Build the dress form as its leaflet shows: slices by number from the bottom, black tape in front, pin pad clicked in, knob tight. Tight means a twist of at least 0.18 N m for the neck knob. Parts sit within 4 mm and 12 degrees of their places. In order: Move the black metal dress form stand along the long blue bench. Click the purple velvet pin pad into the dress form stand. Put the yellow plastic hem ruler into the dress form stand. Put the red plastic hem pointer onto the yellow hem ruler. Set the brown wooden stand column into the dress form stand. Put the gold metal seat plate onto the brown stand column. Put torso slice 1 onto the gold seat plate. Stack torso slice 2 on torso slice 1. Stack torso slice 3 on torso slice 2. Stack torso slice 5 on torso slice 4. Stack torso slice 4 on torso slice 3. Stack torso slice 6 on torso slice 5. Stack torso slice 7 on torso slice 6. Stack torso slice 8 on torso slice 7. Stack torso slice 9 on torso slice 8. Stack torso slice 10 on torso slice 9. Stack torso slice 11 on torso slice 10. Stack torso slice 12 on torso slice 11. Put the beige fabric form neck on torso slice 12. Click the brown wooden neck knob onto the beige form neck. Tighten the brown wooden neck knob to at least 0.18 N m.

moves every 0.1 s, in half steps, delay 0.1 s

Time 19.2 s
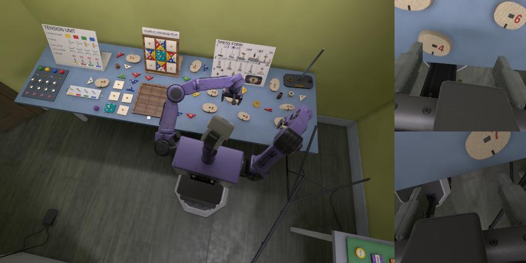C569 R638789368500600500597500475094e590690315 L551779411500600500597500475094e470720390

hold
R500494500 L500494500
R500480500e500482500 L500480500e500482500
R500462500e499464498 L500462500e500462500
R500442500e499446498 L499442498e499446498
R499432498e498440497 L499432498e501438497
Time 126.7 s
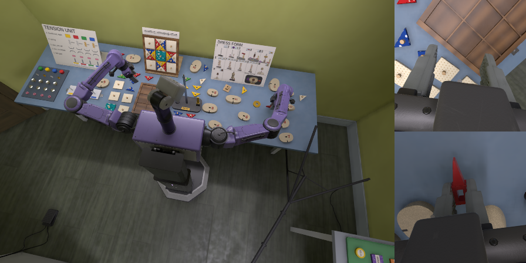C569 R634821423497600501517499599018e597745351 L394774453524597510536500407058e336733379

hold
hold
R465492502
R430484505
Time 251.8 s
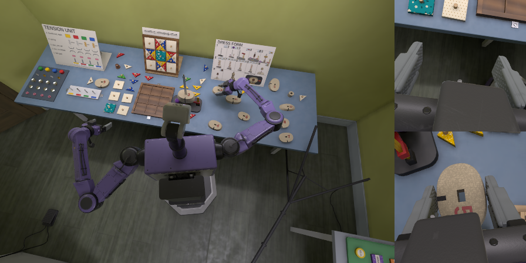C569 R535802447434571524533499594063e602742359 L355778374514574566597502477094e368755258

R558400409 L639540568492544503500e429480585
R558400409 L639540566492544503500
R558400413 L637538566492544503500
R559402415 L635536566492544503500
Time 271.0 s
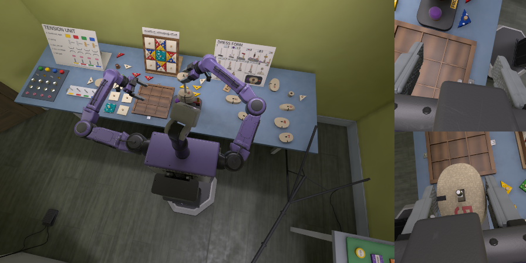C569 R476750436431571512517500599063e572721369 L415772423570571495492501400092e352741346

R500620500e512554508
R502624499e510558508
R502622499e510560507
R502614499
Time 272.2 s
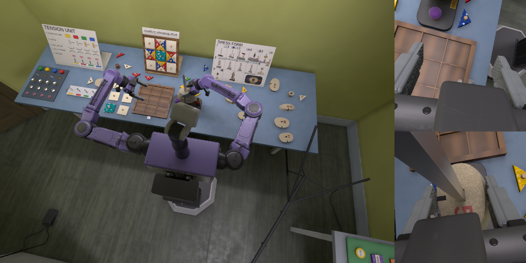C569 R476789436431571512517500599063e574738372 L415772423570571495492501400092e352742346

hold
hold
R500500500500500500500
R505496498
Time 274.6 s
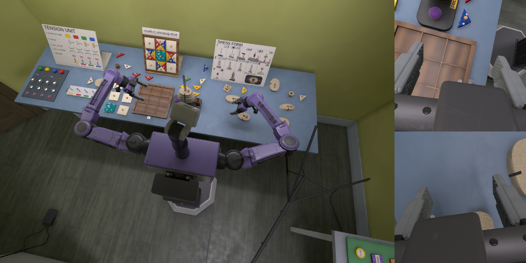C569 R562806412451585517534500594081e613740326 L415772423570571495492501400092e352741346

R638548455494510487500
R633548454496508486500e508514446
R620544460497508488500e504514456
R601536465497506488500e502512466
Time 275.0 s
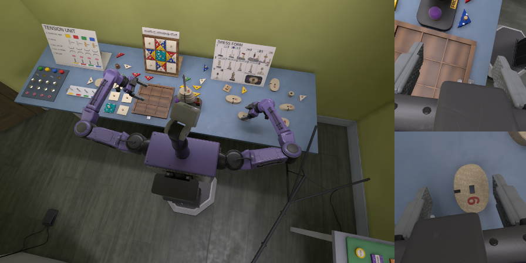C569 R580812406457588518538500592081e615742316 L415772423570571495492501400092e352741346

R569524477e502508479 L500500500
hold
hold
hold
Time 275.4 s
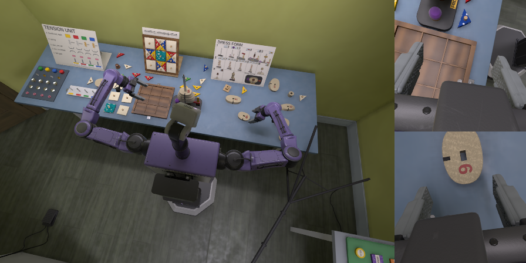C569 R594817402461591518540499591081e616743312 L415772423570571495492501400092e352742346

hold
hold
R484508509505500511500
R468516521511500524500
R451526531515500537500
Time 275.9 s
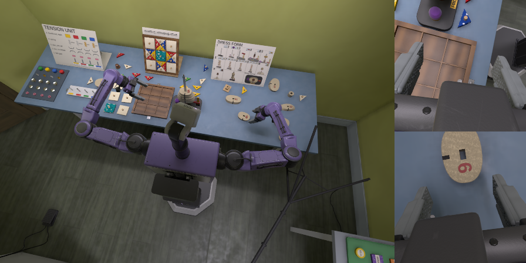C569 R593817402461590518540499591081e616743312 L415772423570571495492501400092e352742346

R442530537519500542500
R446536536519500542500
R452540531517500536500
R468548521512502525500
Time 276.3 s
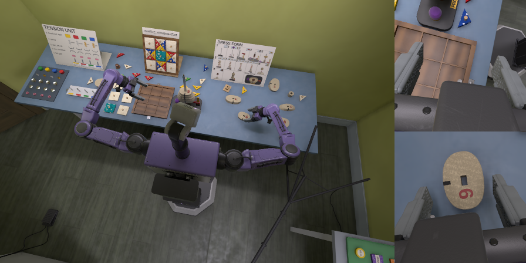C569 R585821407444579524540500592081e615745316 L415772423570571495492501400092e352742346

R482550513507502516500
R492540506
hold
hold
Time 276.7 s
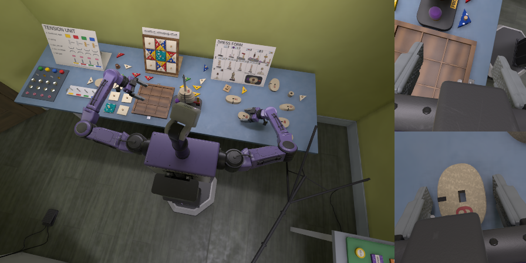C569 R581828410435571528540500592081e614748321 L415772423570571495492501400092e352742346

hold
hold
R499500498500500500460
R500500500500500500460
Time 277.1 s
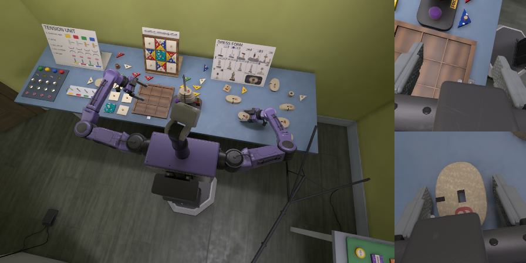C569 R581829410435571529540500591081e614749321 L415772423570571495492501400092e352742346

R500500500500500500460
R500500500500500500490
R500496500500500500490
R500476500500500500490
R500454500
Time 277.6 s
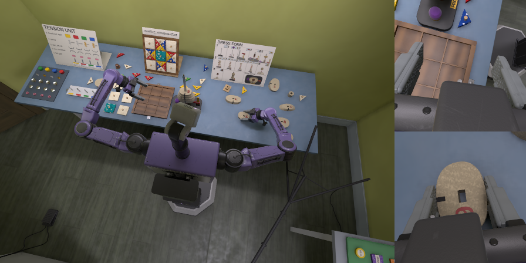C569 R581830410435571529540500591062e614749321 L415772423570571495492501400092e352742346

R500436500
R498434501
R498450501
hold
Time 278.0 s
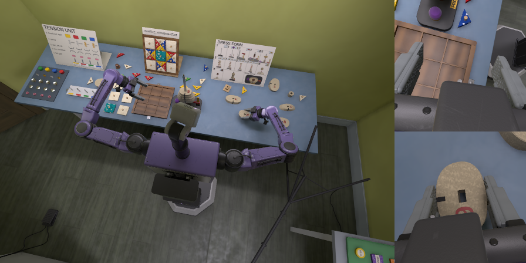C569 R581822410435571529541500591062e615746318 L415772423570571495492501400092e352742346

hold
hold
hold
R478476506500498500500
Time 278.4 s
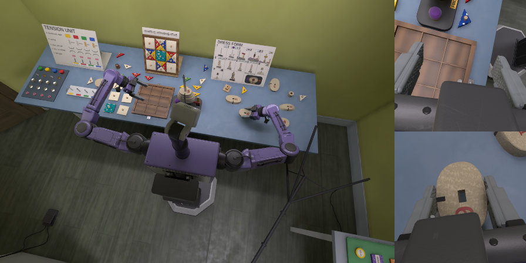C569 R581818410435571528540500591062e615746317 L415772423570571495492501400092e352742346

R453452513500496500500
R425426519500494500500
R410412524500492500500
R400402526500492500500e498484521
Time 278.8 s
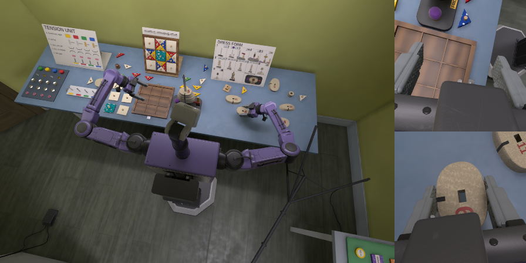C569 R574812412435571527539500592062e615744318 L415772423570571495492501400092e352742346

R398400527500492500500
R396398528500492500500
R396398528501492502500
R395398526500492500500
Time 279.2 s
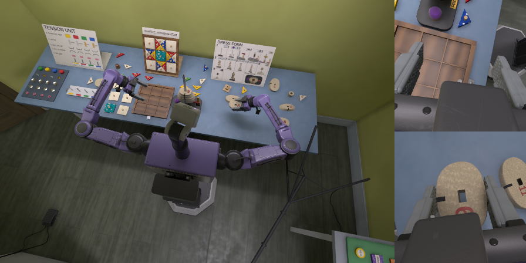C569 R561798415434571525536500593062e614742321 L415772423570571495492501400092e352742346

R395398526500492500500
R395398526500492500500e480468557
R396398528501492502500e475466562
R396400528501492502500
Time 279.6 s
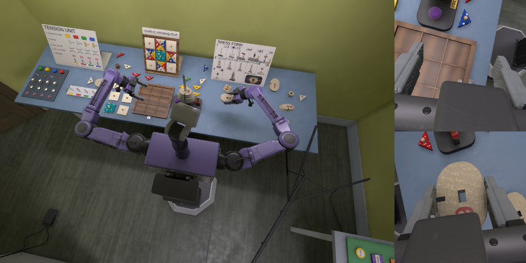C569 R545783419433571522532500595062e612736329 L415772423570571495492501400092e352742346

R396398528501492502500
R396398528501492502500
R396396528500492500500
R396396528500492500500
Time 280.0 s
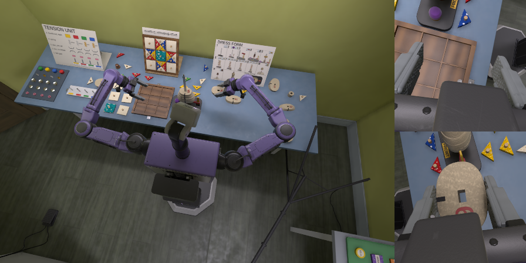C569 R529767423432571519527500596062e607730339 L415772423570571495492501400092e352741346

R396396528500492500500
R396396528501492502500e433452566
R396398528501492502500
R395398526501492502500
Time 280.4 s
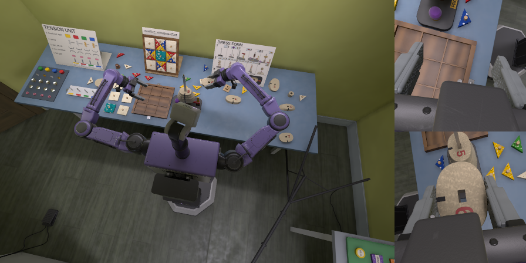C569 R511750428431571516523501597062e597721350 L415772423570571495492501400092e352741346

R393400527501492502500
R393412527
R397430525502494499500
R403462523
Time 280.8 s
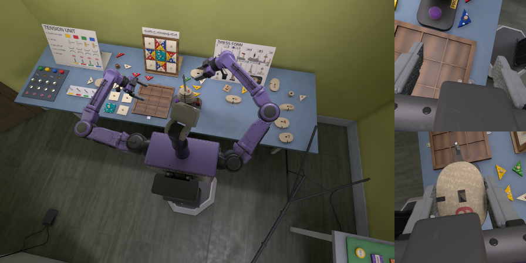C569 R495735432430571512518501598062e584714359 L415772423570571495492501400092e352742346

R408490520e428492540
R415514517501500502500
R425524514
R447520509
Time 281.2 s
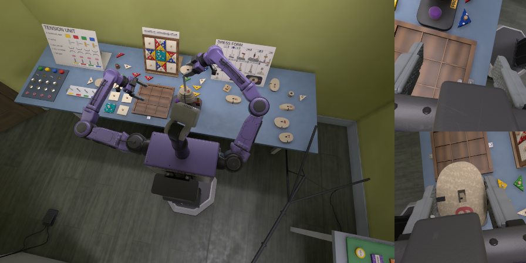C569 R481733435430571512517500599062e572711365 L415772423570571495492501400092e352742346

R469512505
hold
hold
hold
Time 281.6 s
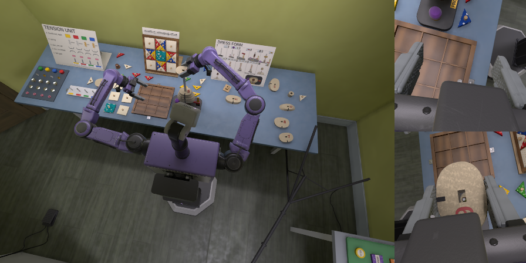C569 R475735436430570512517500599062e568712367 L415772423570571495492501400092e352742346

R502514499
R501528497
R501538497
R501538497
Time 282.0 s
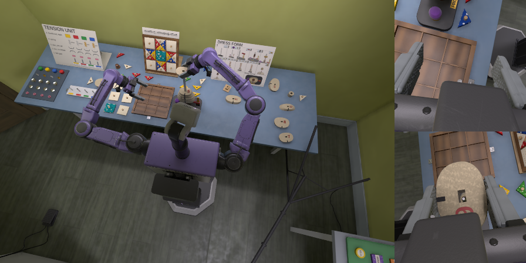C569 R475737436430570512517500598062e569712367 L415772423570571495492501400092e352742346

R502528499
hold
hold
hold
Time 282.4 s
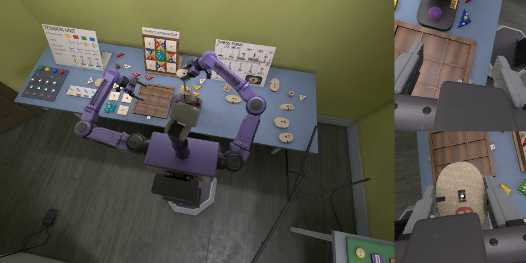C569 R476741436430570512517500598062e570714367 L415772423570571495492501400092e352742346

hold
R501518497
R501538497
R501556497
R502566499
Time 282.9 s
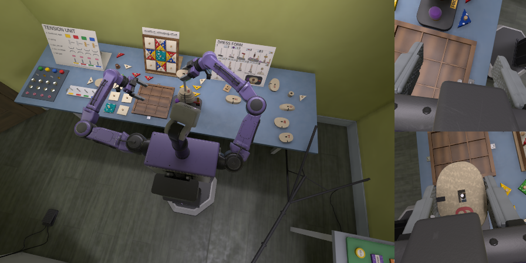C569 R476743435430570512517500598062e570714367 L415772423570571495492501400092e352742346

R503588501e513538509
R503606501e514546511
R502624499e516556510
R502632499
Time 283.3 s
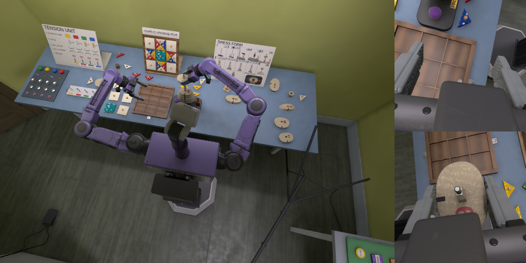C569 R475755436430570512517500599062e572719369 L415772423570571495492501400092e352742346

R501628497
R502618499
R502594499
R502570499
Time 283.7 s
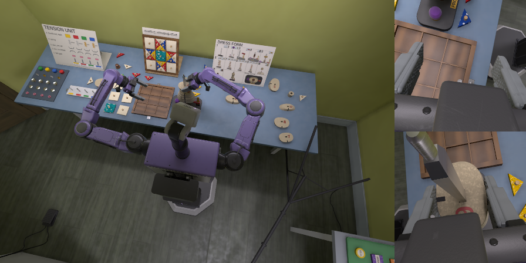C569 R475775436430570512517500599062e574728370 L415772423570571495492501400092e352742346

R502542499
hold
hold
hold
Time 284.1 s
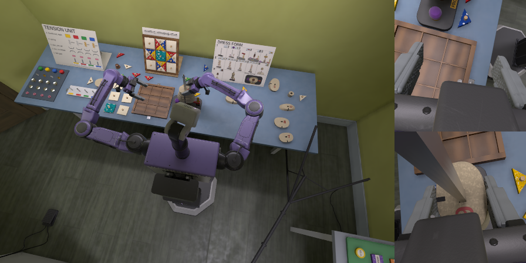C569 R475784436430570512517500598062e573731371 L415772423570571495492501400092e352742346

R502502499499500498519
hold
hold
hold
